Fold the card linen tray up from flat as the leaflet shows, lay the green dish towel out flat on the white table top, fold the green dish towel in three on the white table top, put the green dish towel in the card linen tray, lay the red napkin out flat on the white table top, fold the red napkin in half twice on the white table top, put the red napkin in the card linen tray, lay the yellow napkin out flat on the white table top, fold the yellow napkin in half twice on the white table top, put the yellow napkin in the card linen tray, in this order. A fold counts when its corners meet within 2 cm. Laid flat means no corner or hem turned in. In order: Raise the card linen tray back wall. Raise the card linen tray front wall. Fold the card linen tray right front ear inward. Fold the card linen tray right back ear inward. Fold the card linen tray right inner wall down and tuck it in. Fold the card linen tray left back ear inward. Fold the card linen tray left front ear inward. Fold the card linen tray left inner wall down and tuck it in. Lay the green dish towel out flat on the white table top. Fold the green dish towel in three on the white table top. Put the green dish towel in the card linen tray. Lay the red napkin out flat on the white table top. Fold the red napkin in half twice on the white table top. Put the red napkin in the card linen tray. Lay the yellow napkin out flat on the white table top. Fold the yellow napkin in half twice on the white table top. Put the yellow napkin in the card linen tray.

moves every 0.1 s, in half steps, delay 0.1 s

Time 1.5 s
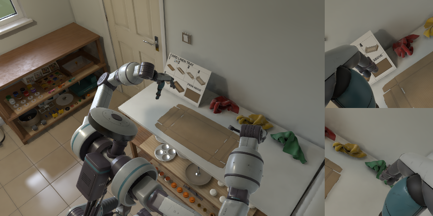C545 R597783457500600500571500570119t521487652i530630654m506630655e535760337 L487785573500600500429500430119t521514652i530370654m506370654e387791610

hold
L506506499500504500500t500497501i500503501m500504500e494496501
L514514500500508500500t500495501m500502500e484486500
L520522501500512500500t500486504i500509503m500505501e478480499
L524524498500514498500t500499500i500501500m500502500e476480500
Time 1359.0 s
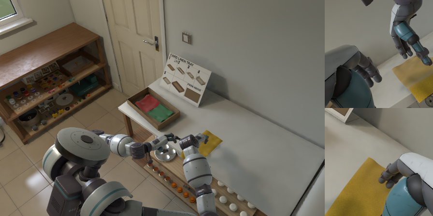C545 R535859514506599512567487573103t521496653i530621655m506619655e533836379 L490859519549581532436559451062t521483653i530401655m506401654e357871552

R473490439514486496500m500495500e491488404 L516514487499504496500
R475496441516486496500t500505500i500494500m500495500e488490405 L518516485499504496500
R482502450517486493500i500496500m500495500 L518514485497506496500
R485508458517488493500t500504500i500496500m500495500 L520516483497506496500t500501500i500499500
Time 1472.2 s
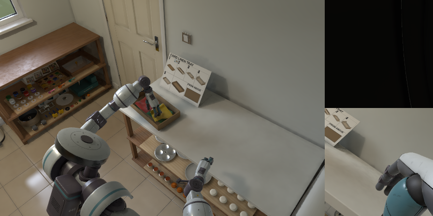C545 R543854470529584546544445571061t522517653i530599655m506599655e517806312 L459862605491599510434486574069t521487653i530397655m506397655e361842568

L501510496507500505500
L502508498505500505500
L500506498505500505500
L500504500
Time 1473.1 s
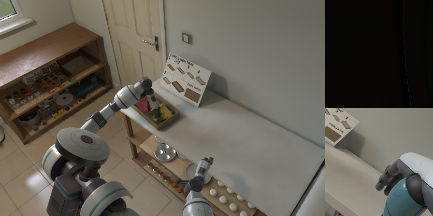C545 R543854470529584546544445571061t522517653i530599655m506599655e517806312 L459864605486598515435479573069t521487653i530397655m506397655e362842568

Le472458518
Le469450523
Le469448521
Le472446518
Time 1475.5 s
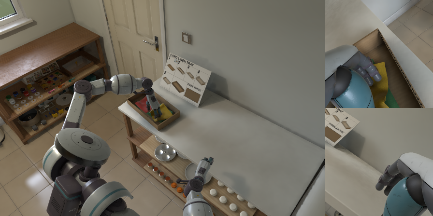C545 R543854470529584547544445571061t522517653i530599655m506599655e517806312 L459864605486598515435479573070t521487653i530397655m506397654e353779577

hold
hold
hold
L504504499502500502500t500497500i500503500m500503500
L506504497t500496500i500502500m500501500
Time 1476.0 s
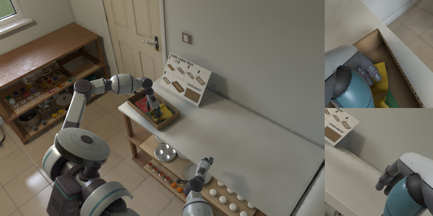C545 R543854470529584546544445571061t522517653i530599655m506599655e517806312 L459864605486598515435480573070t521487653i530397655m506397655e353778577

L508506497500500500500t500499500i500501500m500501500
L506506497498500498500t500497500i500503500m500503500
L504506497493500495500t500496500i500505500m500505500e498504500
L504506497493500493500i500505500m500505500
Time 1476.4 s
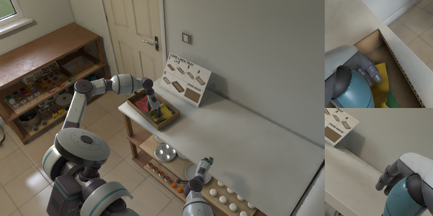C545 R543854470529584547544445571061t522517653i530599655m506599655e517806312 L460865604487598515435480573063t521484653i530401655m506401654e354779577

L502508500491500491500t500496500i500505500m500505500
L502508500488500490500t500496500i500504500m500504500
L500508502488500490500t500496500
L499506504490500489500t500501500m500499500
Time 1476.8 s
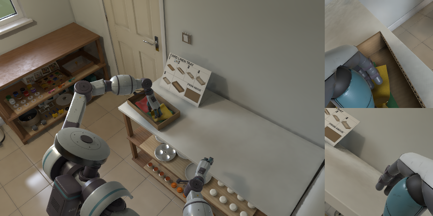C545 R543854470529584547544445571061t522517653i530599655m506599655e517806312 L460866603492599508434489574052t522479653i530407655m506408654e352781578

Lt500497499i500503499m500501500
L498504502498498498500t500492499i500506499m500503500
Lt501489499i500508499m500504500
L500502500500500500500
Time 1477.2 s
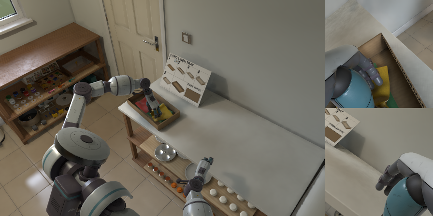C545 R543854470529584546544445571061t522517653i530599655m506599655e517806312 L460867603497600503433496575046t522476653i530411654m506409654e351784578

Li500504500m500503500
Lt499499500m500503500
Lt499501500i500501500
hold
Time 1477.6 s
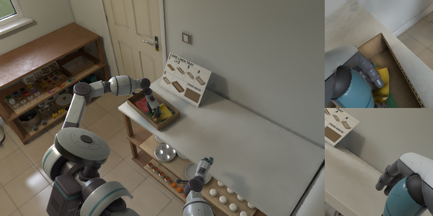C545 R543854470529584547544445571061t522517653i530599655m506599655e517806312 L460867603497600503433496575033t522468652i530416654m506413654e351785578

Lt500502501
L500502502m500501501
L498502502498500498500t500503501i500497501m500499501
L497504505t500502500m500498501
L497506505498500498500t500505500i500492501m500494500
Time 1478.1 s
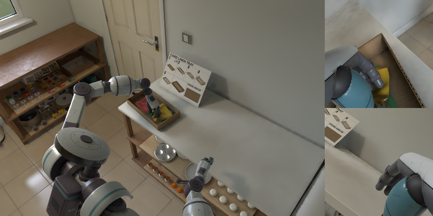C545 R543854470529584547544445571061t522517653i530599655m506599655e517806312 L460867603498600502433497575037t522471653i530415654m506414654e350785578

L497504505t500501500i500497500m500498500
L495504505t500503500i500494500m499496500
L495504505500500500500t500501500i500497500
L497504505t500504500i500493500m499494500
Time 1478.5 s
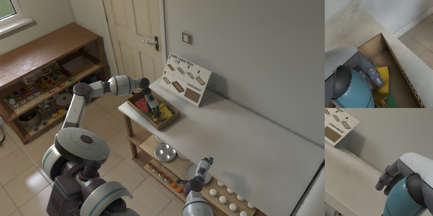C545 R543854470529584547544445571061t522517653i530599655m506599655e517806312 L459867604499600502433498575044t521474653i530410655m506410654e350786578

L497504505t500507500i500490500m500491500
Lt500508500i500488499m500488500
Li500489500m500489501
Li500493500m500492501
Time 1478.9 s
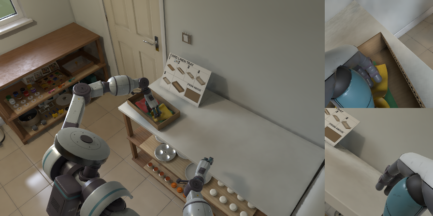C545 R543854470529584547544445571061t522517653i530599655m506599655e517806312 L459867605499600501433498575061t521481653i530399654m506400654e349786578

hold
Li500499500m500497501
Li500501500m500498501
Li500502500m500499501
Li500503500m500500501
Li500503500
L500502500i500503500m500500501
L500490500i500503500
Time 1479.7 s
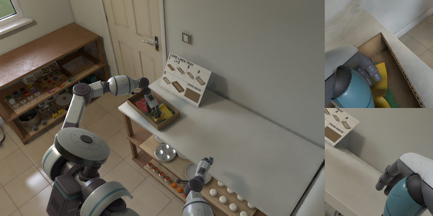C545 R543854470529584547544445571061t522517653i530599655m506599655e517806312 L459867605499600501433499575065t521483653i530398654m506398655e349786578

L502476500m500501500e500484498
L502460500e500476498
L502452498m500502499e498476498
L498450498e496478499
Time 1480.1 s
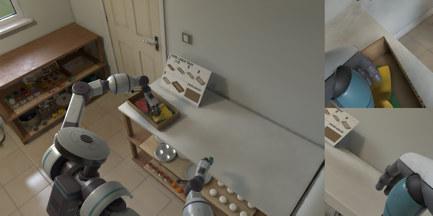C545 R543854470529584546544445571061t522517653i530599655m506599655e517805312 L459861605499600502433498575063t521483653i530400654m506399655e349783578

L498452500m500501500e493480497
L500452502e495480497
L500466500498500500500e500486498
L500480500
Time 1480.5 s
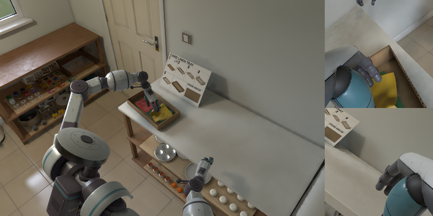C545 R543854470529584546544445571061t522517653i530599655m506599655e517806312 L459851605499600502433498575063t521483653i530401654m506400655e348779577

hold
hold
hold
L500504500t500499500i500502500m500502500
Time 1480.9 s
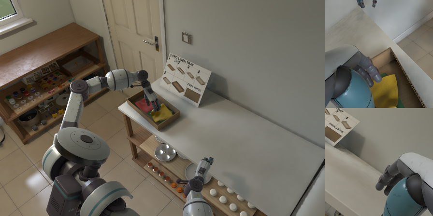C545 R543855470529584546544445571061t522517653i530599655m506599655e517806312 L459850605499600501434499575063t521483653i530401654m506400655e348778577

L500510498t500498500m500501500
L498516498498500498500t500494500i500504500m500502500
L498518498t500498500i500502500m500503500
L498518500498500498500t500496500i500505500m500505500
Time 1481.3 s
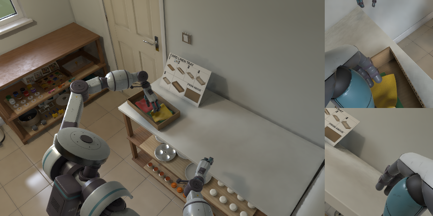C545 R543854470529584546544445571061t522517653i530599655m506599655e517806312 L459852605500600500434500575057t521480653i530403654m506402655e348779577

L500518498498500498500t500496500i500505500m500505500
L500520498m500505500
L501522496500500498500t500496500i500504500m500505500
L503524495500500498500t500499500i500501500m500501500
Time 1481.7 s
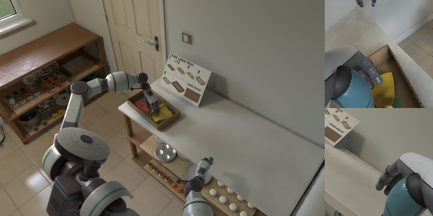C545 R543854470529584546544445571061t522517653i530599655m506599655e517806312 L459856604500600499433501575048t521476653i530409654m506408655e347782578

L507524493t500496500i500503500m500501500e506506501
L509522491t500499500i500501500m500501500e506506501
L510518486498500498500t500497500i500502500m500502500e506504501
L508518487t499500500i500499500m500501500
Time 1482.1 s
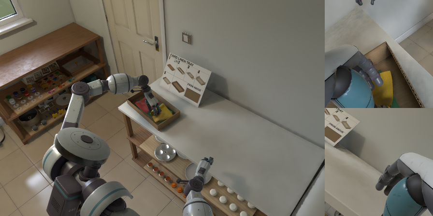C545 R543855470529584546544446571061t522517653i530599655m506599655e517806312 L460861602501600499433502575043t522474653i530411654m506410655e348784578

L509516491t499500500
L505520493t500501500i500499500
L505518495
L504516497
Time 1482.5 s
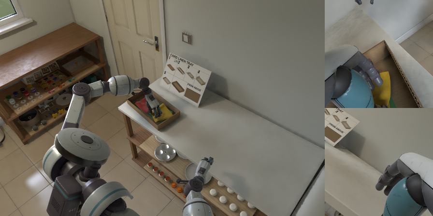C545 R543854470529584546544445571061t522517653i530599655m506599655e517806312 L461864600502600498433503575043t521473653i530410654m506411655e349785578

L502514498
L500510498
hold
L500502500
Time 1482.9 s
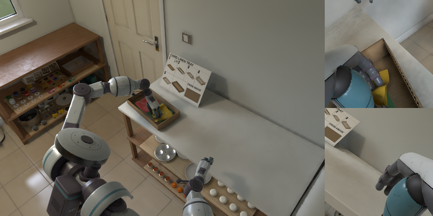C545 R543854470529584546544445571061t522517653i530599655m506599655e517806312 L462866600502600498433503575043t521474653i530410654m506411655e349786578

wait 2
L500504500502500502500
L500506500505500503500
L502506500
L502504500502500502500t500502500i500498500m500498500
